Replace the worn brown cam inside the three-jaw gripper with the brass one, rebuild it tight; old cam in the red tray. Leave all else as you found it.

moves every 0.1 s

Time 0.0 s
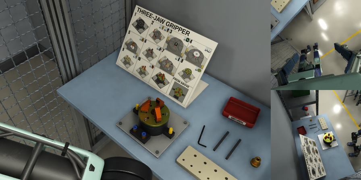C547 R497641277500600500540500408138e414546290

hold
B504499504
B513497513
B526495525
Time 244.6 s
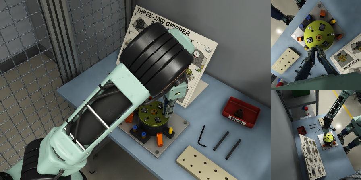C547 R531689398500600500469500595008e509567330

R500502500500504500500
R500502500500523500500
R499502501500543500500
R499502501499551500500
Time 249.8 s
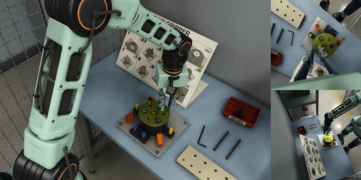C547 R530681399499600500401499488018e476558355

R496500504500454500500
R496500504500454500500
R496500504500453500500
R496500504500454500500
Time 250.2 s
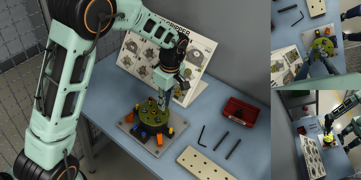C547 R528681401500600499438499421018e478557353

R495500504500454500500
R495500504500454500500
R495499503500454500500
R495500503500454501500
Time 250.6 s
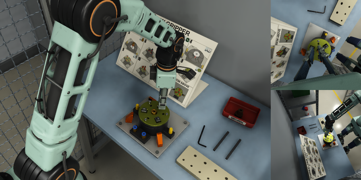C547 R526681403501600499503499400018e480557350

R495500504500454501500
R496501504500454500500
R496500504500454500500
R495500504500454500500
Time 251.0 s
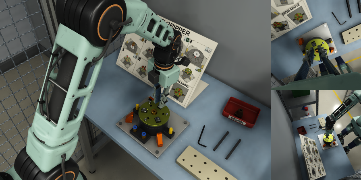C547 R524681404501600500566499425018e483557348

R495500504500454500500
R495500504500453500500
R496500504500454500500
R496500504500454500500
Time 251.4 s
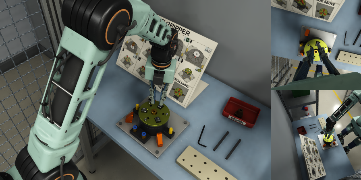C547 R522681406501600500599499486018e485557346

R496500504500454500500
R496500504499453500500
R496500504499454500500
R496500504500454501500e512503493
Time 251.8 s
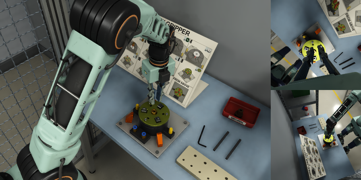C547 R520681408501600500585499553018e489558345

R496500504500454501500e513504493
R496500504500454500500
R494500504500454500500
R494501504500454500500
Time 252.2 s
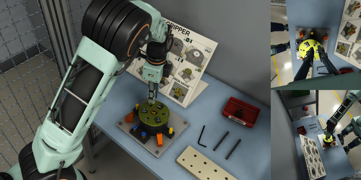C547 R518681410500600500530500595018e493559342

R495501504500455500500
R495500504500456500500
R496500503500461500500
R497500502500467501500
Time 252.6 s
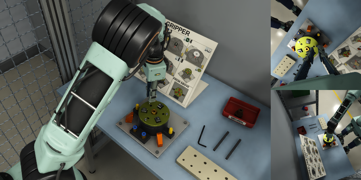C547 R516681411500600500469500595018e498561341

R498502502500474501500
R499506502500482500500
R499512501500491500500
R499515501500496500500
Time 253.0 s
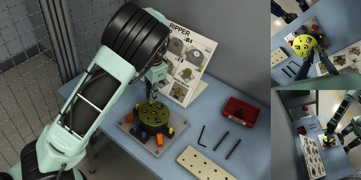C547 R515684412500600500447500585018e501564341

R500512500
R501507500
R500505500
R500504500
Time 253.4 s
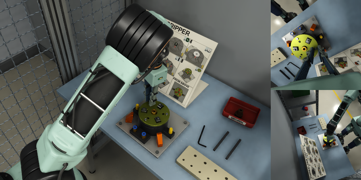C547 R516688412500600500447500585018e503565342

R500503500
R500502500
hold
hold
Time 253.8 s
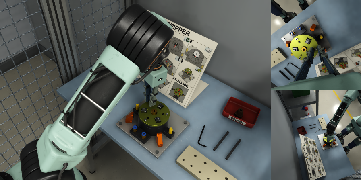C547 R516688412500600500447500585018e503566343

hold
hold
R500499500500500500489
hold
hold
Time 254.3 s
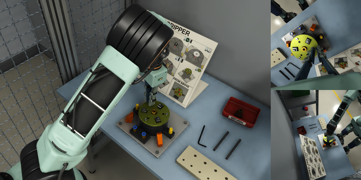C547 R515688412500600500447500585009e503566343

R500500499
R500500499500504500500
R500500499500523500500
R500500499500544500500
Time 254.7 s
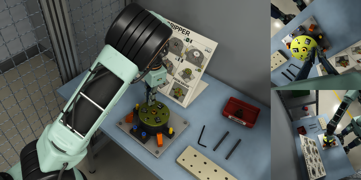C547 R515688412500600500460500591009e502565343

R500500499500554500500
R500500499500556500500
R500500499499556500500
R500500500499555500500
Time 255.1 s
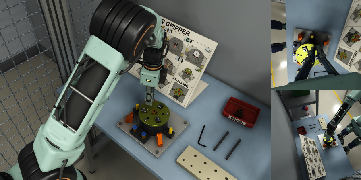C547 R515688412500600501540499592009e495562347

R500500500499555500500
R499499500500556499500
R499500499500556499500
R499500499500556500500
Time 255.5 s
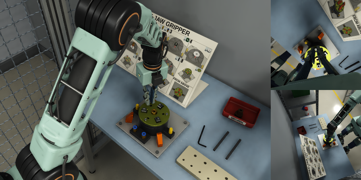C547 R516688412501600501595499531009e488560351

R500500499499555501500
R500499499499555500500
R499500499500555500500
R499500499500555500500
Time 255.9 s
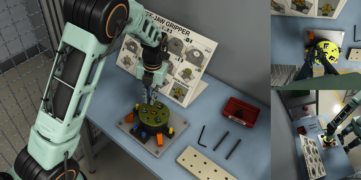C547 R516688412500600500587500451009e483560354

R499500499500556500500
R499500499499556500500
R499500499499556500500
R499500499500555500500
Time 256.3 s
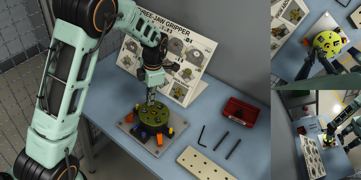C547 R516688412500600500521500402009e478560358

R499500499500555500500
R500500499500554500500
R500500499499555500500
R500500499499555500500
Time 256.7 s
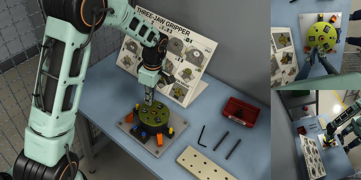C547 R516688412500600500443500418009e473560362

R500500499500556500500
R500500499500556500500
R500500499500555500500e490502507
R500500500499552500500
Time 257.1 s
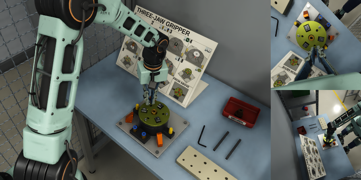C547 R516688412499600500401499489009e468561365

R500500500499532500500
hold
R500500499500501499500
hold
